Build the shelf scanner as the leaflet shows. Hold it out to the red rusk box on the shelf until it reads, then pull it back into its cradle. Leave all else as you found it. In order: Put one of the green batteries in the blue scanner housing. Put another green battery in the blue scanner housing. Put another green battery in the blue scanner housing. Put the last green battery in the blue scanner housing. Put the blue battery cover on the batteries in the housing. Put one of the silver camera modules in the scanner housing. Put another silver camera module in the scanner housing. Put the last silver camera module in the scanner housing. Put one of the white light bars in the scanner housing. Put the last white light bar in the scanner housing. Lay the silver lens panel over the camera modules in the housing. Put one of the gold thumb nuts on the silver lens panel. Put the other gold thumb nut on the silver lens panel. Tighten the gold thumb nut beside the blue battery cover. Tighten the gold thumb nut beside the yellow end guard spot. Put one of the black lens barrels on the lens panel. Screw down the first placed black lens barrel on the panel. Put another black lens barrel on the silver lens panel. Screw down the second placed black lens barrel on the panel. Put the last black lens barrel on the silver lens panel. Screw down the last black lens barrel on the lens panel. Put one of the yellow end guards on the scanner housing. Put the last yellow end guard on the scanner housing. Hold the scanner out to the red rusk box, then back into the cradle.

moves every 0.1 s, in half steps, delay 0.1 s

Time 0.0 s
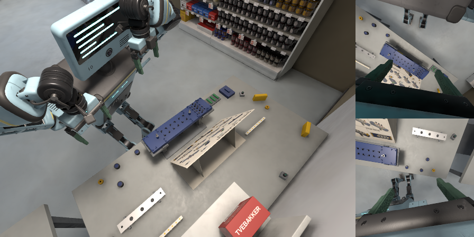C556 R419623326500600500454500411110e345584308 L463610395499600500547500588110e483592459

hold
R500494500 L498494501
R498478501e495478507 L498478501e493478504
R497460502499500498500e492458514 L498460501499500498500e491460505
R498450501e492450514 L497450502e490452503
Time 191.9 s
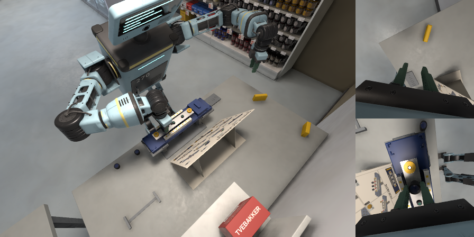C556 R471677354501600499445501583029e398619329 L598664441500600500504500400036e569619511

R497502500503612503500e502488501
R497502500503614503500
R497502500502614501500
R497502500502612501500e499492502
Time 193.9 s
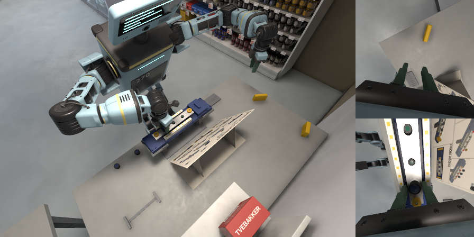C556 R471677354500600500572500431039e398611331 L598664441500600500504500400036e569619511

R500498500500386500500
R502500501500384500500
R502500501500382500500
R500500500498382499500e497508497
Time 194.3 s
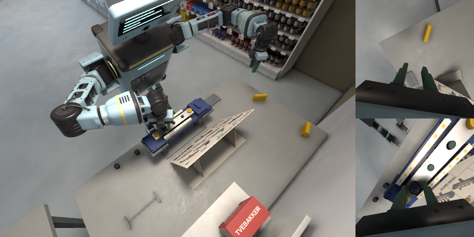C556 R471677354500600500599500513039e398614330 L598664441500600500504500400036e569619511

R500500500500382497500
R500500500501382498500
R500500500500384500500e500510497
R500500500500384500500
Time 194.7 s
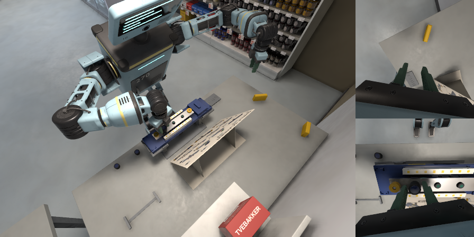C556 R471677354500600500553500585039e398617329 L598664441500600500504500400036e569619511

R500500500500382500500
R500502500500382500500e501508498
R500500500501382498500
R500498500501382498500
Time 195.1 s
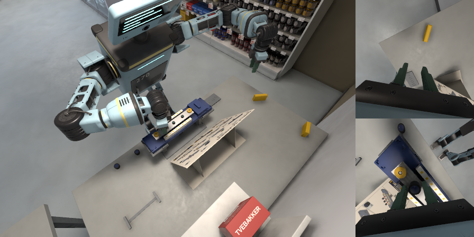C556 R471677354500600500468500595039e398619329 L598664441500600500504500400036e569619511

R500500500498384499500e498506499
R500502500500384500500
R500500500500382500500
R500500500500382500500e497510497
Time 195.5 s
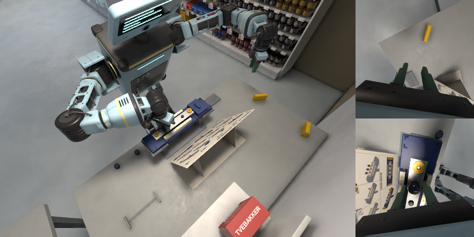C556 R471677354500600500407500536039e398621329 L598664441500600500504500400036e569619511

R500500500501382498500
R500500500500384500500e498504499
R500500500500384500500
R500500500500390500500
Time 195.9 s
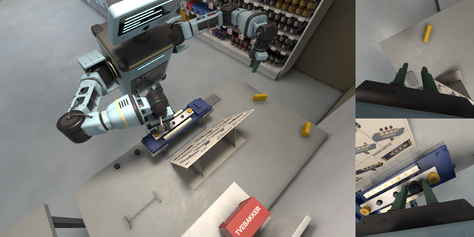C556 R471677354500600500413500451039e398623329 L598664441500600500504500400036e569619511

R500500500500432500500
R500500500500476500500
R500500500
hold
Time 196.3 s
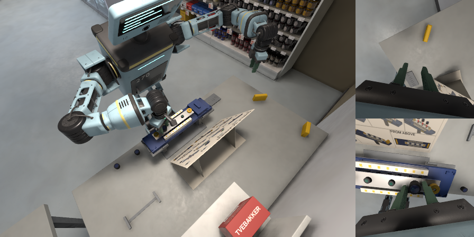C556 R471677354500600500450500414039e398624328 L598664441500600500504500400036e569619511

R500500500500500500462
hold
hold
hold
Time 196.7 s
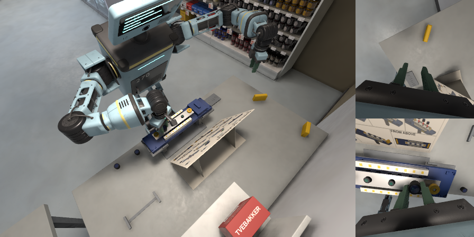C556 R471677354500600500450500413029e398624328 L598664441500600500504500400036e569619511

R500500500500508500500
R500502500500548500500e497492500
R500502500500590500500
R500502500500608500500
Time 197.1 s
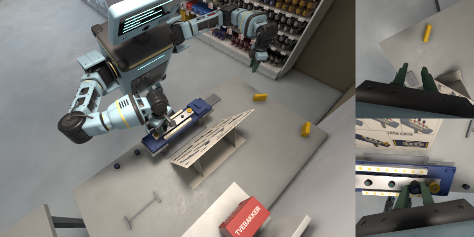C556 R471677354500600500438500422029e398624328 L598664441500600500504500400036e569619511

R500502500500612500500e497494500
R500502500500612500500
R498502499500612500500e499490502
R498502499502612501500
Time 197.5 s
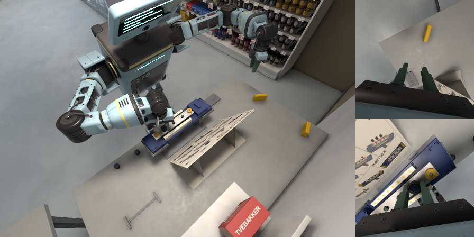C556 R471677354500600500400500493029e398622329 L598664441500600500504500400036e569619511

R498502499500612503500
R498502499500612503500e502490501
R498502499502612501500
R498502499500614503500
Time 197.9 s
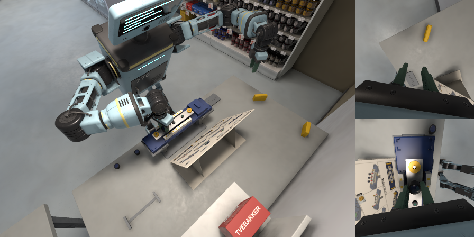C556 R471677354501600500428500570029e398620329 L598664441500600500504500400036e569619511

R497502500502614501500e499488502
R497502500502612501500
R497502500502612501500
R497502500502612501500e500492503
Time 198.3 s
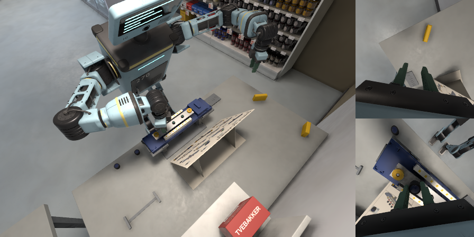C556 R471677354501600500495501600029e398618329 L598664441500600500504500400036e569619511

R497502500502612501500
R499502502502612501500
R499502502502612501500e500486503
R499502502503614500500
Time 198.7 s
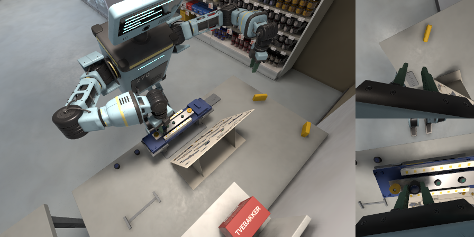C556 R471677354500600499578500563029e398616330 L598664441500600500504500400036e569619511

R499502502503614500500
R499502502503612500500
R499502502502612501500e500486503
R499502502502612501500
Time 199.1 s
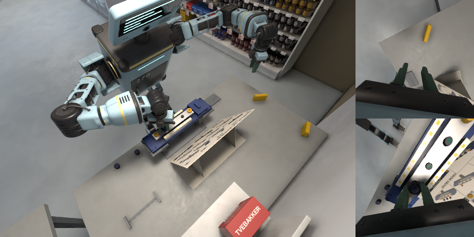C556 R471677354500600499600500493029e398614330 L598664441500600500504500400036e569619511

R499502502500604500500
R499502502500566500500
hold
hold
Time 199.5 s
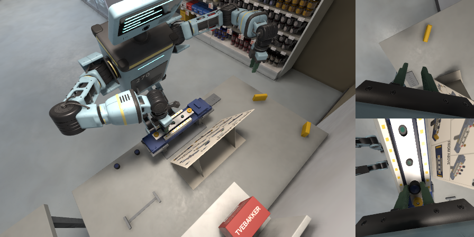C556 R471677354500600500565500424029e398611331 L598664441500600500504500400036e569619511

hold
R500502500500476500510
R500500500500446500500e500500500
R500500500501416498500
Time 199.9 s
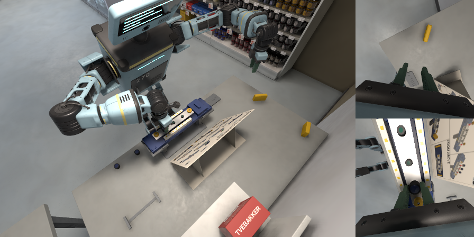C556 R471677354500600500568500427031e398612331 L598664441500600500504500400036e569619511

R500498500501394498500
R500500500500384500500
R502500501500382500500e501506498
R500500500500382500500
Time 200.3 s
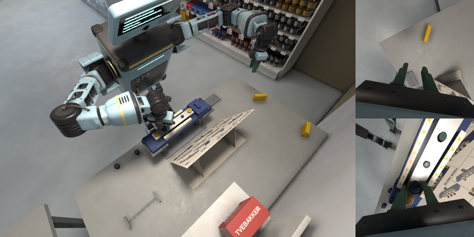C556 R471677354500600500600500491039e398614330 L598664441500600500504500400036e569619511

R500498500498382499500
R500498500500384497500
R500500500500384500500e500510497
R500500500500384500500
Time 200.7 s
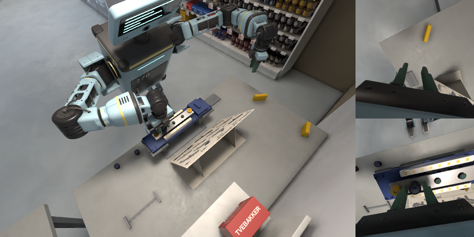C556 R471677354500600500570500571039e398617330 L598664441500600500504500400036e569619511

R500500500500382500500
R500502500500382500500e501508498
R500500500500382500500
R500500500501382498500
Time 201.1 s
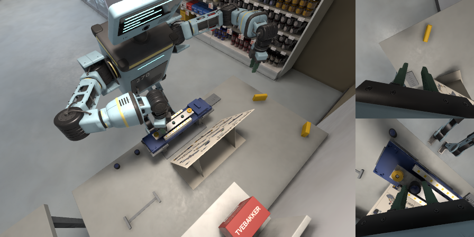C556 R471677354500600500490500599039e398619329 L598664441500600500504500400036e569619511

R500500500501384498500e498508499
R500500500500382500500
R500500500500382500500
R500500500500384500500e497510497
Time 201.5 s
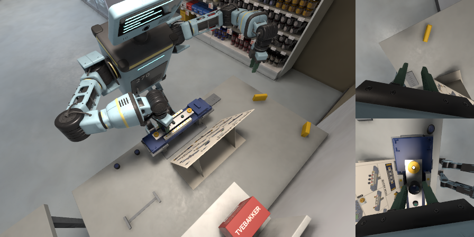C556 R471676354500600500416500555039e398621329 L598664441500600500504500400036e569619511

R500500500501384498500
R500500500500382500500e498504499
R500500500500382500500
R500498500500382500500
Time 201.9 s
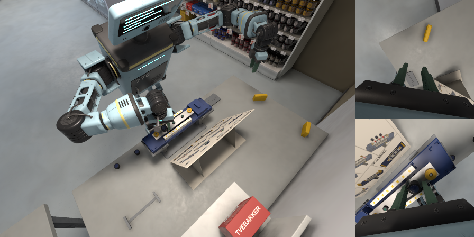C556 R471677354500600500404500471039e398623329 L598664441500600500504500400036e569619511

R500500500500392500500e503506500
R500500500501432498500
hold
R500500500500496500500
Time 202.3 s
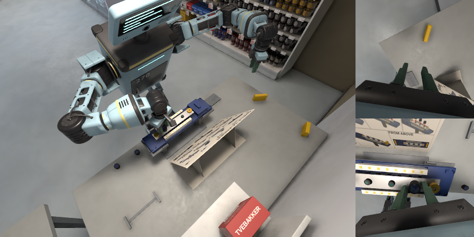C556 R471676354500600500448500414039e398624328 L598664441500600500504500400036e569619511

hold
hold
R500500500500502500462
hold
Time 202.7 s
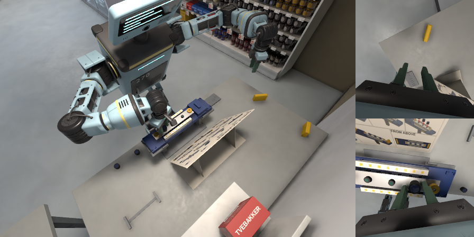C556 R471676354500600500450500413039e398624328 L598664441500600500504500400036e569619511

hold
hold
R500500500500506500500
R500502500500546500500
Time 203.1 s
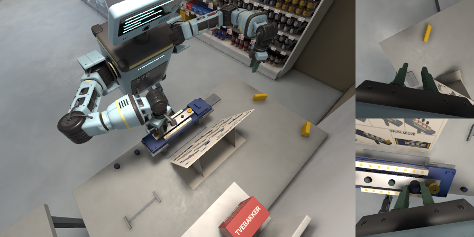C556 R471676354500600500450500414029e398624328 L598664441500600500504500400036e569619511

R500504500500590500500
R500504500500608500500e499488502
R500504500500612500500
R500504500499612502500
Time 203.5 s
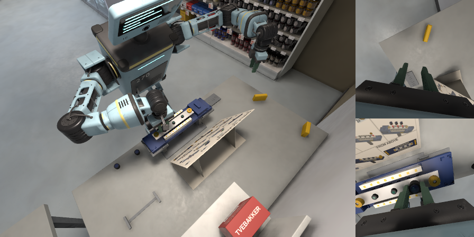C556 R471676354500600500412500452029e398623329 L598664441500600500504500400036e569619511

R498504499500612503500
R498504499502614501500e499490502
R498504499500614503500
R498504499500612503500
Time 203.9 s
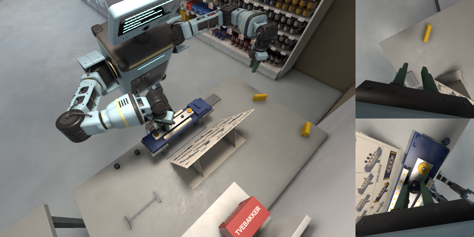C556 R471676354501600500406501535029e398621329 L598664441500600500504500400036e569619511

R498504499502612501500
R498504499502612501500e503490503
R497504500500612503500
R497504500502612501500
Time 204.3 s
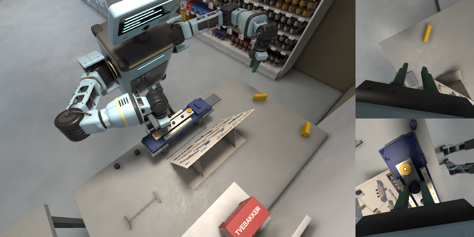C556 R471676354501600500463501593029e398619329 L598664441500600500504500400036e569619511

R497504500502612501500e502492501
R497504500503614503500
R497506500503614503500
R497506500502612501500e500490503
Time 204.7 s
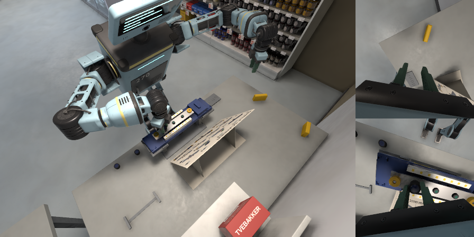C556 R471676354500600499545500589029e398617329 L598665441500600500504500400036e569619511

R499506502502612501500
R499506502502614501500
R499506502502616501500e500488503
R500504500502616501500
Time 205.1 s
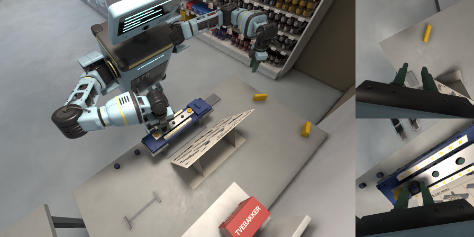C556 R471677354500600500596500527029e398615330 L598664441500600500504500400036e569618511

R498504499500616500500
R498504499499616502500
R498504499500608503500e500486503
R498502499502570501500
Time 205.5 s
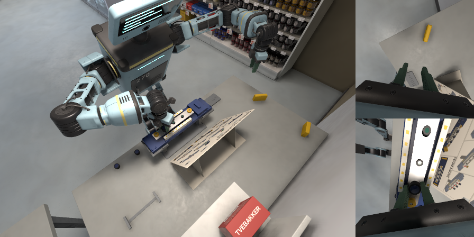C556 R471677354500600500584500446029e398613330 L598664441500600500504500400036e569619511

R498502499500528500500
hold
hold
R500502500500504500513
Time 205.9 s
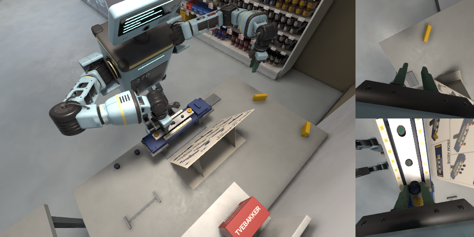C556 R471677354500600500565500424029e398612331 L598664441500600500504500400036e569619511

hold
hold
hold
R500494500
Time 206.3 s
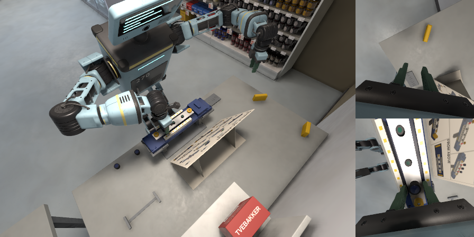C556 R471677354500600500563500423042e398612331 L598664441500600500504500400036e569619511

R500470500
R491448498500498500500
R450450485503492500500
R402468471505486497500
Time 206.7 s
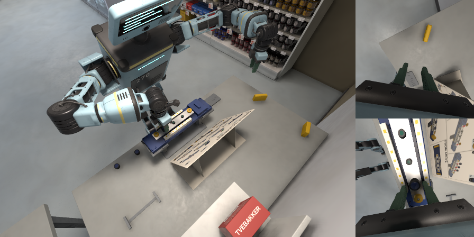C556 R470671354500600500564500423042e397609331 L598664441500600500504500400036e569619511

R379486464507484495500e360524509
R379498464505484497500e360534519
R382514467507482498500e369546529
R389534468508480496500e377556538
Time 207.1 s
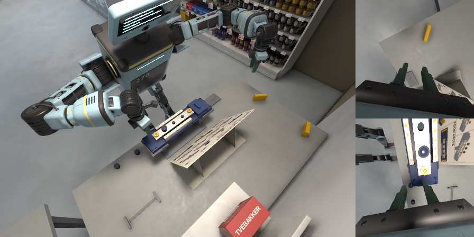C556 R447667347503600504572501430042e369614333 L598664441500600500504500400036e569619511

R410564474507478495500e400554539
R433592483507478495500
R462612492507480495500
R487620497507482495500
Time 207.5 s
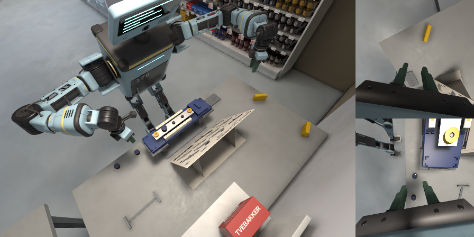C556 R429677342506599510581501441042e347626341 L598664441500600500504500400036e569619511

R500612500504486495500
R502596501501490496500
R499570502
R499546502500498500500
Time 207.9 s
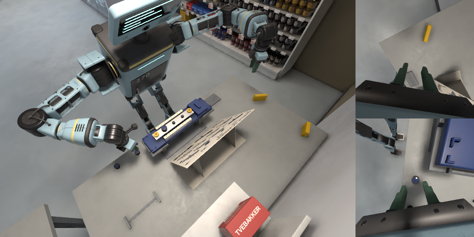C556 R426704342508599515588500452042e347632341 L598664441500600500504500400036e569619511

R500522500e507498495
hold
hold
hold
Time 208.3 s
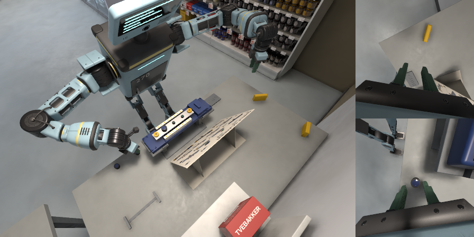C556 R425710342508599515588500453042e348633340 L598664441500600500504500400036e569619511

R500500500500500500505
hold
hold
hold
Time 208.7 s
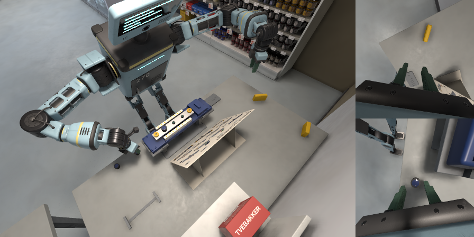C556 R425710342508599515588500453047e348633340 L598664441500600500504500400036e569619511

R500504500
R502524501
R504546501
R503546503
R502534501
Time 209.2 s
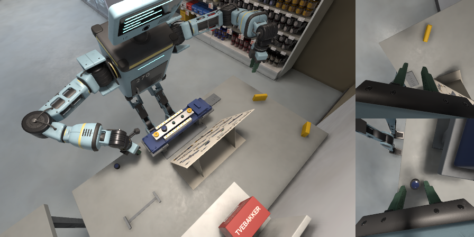C556 R426715342508599515588500453047e350634339 L598664441500600500504500400036e569619511

R500518500
hold
hold
hold
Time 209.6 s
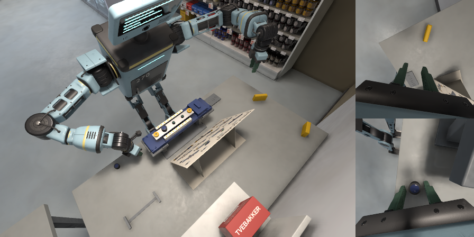C556 R426720342508599515588500453047e351636338 L598664441500600500504500400036e569619511

R500498500500500500460
R500500500500500500460
R500500500500500500460
hold
hold
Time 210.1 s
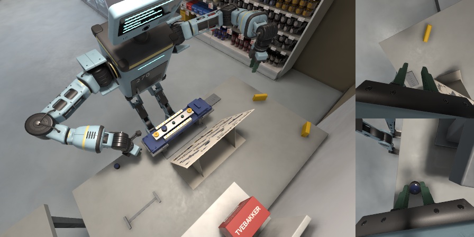C556 R426720342508599515588500453029e351636338 L598664441500600500504500400036e569619511

hold
R500490500
R500470500
R495438496498490499500
R484406494495470496500
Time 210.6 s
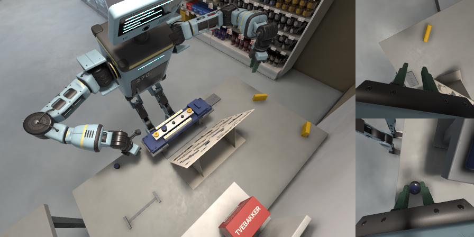C556 R426715342508599515589500454029e350635339 L598664441500600500504500400036e569619511

R474386491493450496500
R466382488490436497500
R469384487488424498500
R478386492488414498500
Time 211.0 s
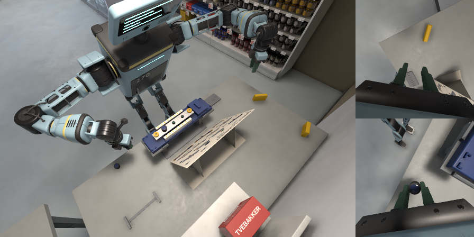C556 R421694340506599512599495485029e342631344 L598664441500600500504500400036e569619511

R502396504490408500500e515468492 Le498500499
R533416517490404502500e543456470
R564438527490404502500e575450456
R590462538492408504500e605446449
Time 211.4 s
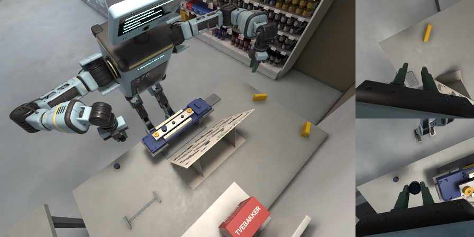C556 R423671342500600504581497558029e344625343 L598664441500600500504500400036e569619511

R605480546495412503500e623446452
R610490549495418503500
R611496551496424505500
R611502551498426506500
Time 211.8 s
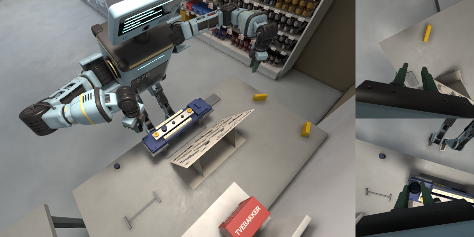C556 R445666351495600498530503595029e370614333 L598664441500600500504500400036e569618511

R613502549498426506500e643478497
R613500549499428507500e640480510
R613500549499428507500e640488522
R613500549500426510500
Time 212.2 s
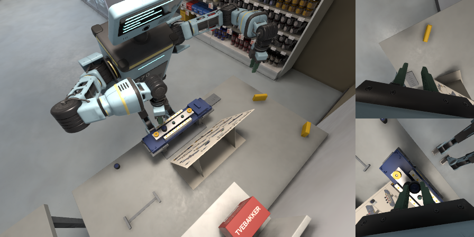C556 R466666361492599494481505598029e402609332 L598664441500600501504501400036e569619511

R604506544500430510500
R592512540501440508500
R567522529501456506500
R535528514500476503500
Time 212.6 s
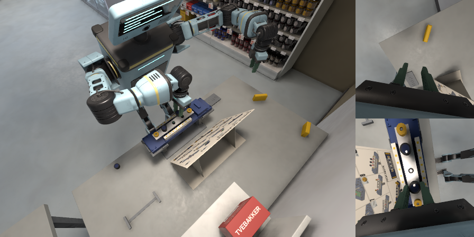C556 R491668372488599488432500573029e428610340 L599664441500600500504500400036e569619511

R513524503500490500500
R503512500
hold
hold
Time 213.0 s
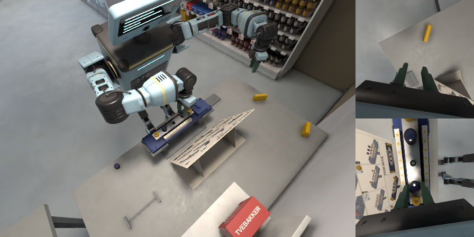C556 R494672373488598487426500568029e434613342 L598664441500600500504500400036e569619511

R503506500
R503510500
R498512499
R493512496
R495512496
